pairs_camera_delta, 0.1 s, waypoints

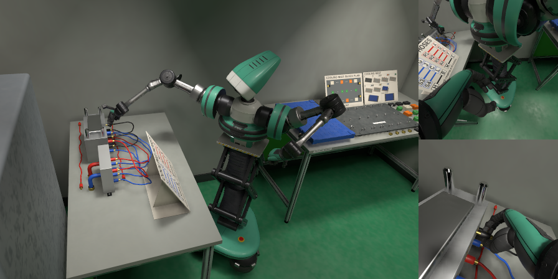R -651 -104 2046, -41 78 46, -31 -60 74, 14, tips 14 32 125, 23 60 125, 7 61 124, -10 43 56, -22 42 51. L 354 121 1566, 27 65 71, 70 37 -61, 29, tips 15 -25 124, 24 -69 125, 7 -68 125, -10 -40 66, -21 -39 60. Base. Camera 2093, 8 -82 -56

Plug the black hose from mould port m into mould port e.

R: position x=-6 y=+2 z=-3 rotation rx=-0.2 ry=+2.1 rz=+1.4 grip=-13 thumb thumb_x=+3 thumb_y=+19 thumb_z=-7 index index_x=-1 index_y=-9 index_z=-3 middle middle_x=-1 middle_y=-8 middle_z=-3 ring ring_x=+0 ring_y=+0 ring_z=+0 little little_x=+0 little_y=+0 little_z=+0 | L: position x=+0 y=+0 z=+0 rotation rx=-0.1 ry=+0.2 rz=+0.1 grip=+1 thumb thumb_x=+0 thumb_y=+0 thumb_z=+0 index index_x=+0 index_y=+0 index_z=+0 middle middle_x=+0 middle_y=-1 middle_z=+0 ring ring_x=+0 ring_y=+0 ring_z=+0 little little_x=+0 little_y=-1 little_z=-1 | base forward=+0 left=+0 turn_left=+0.0
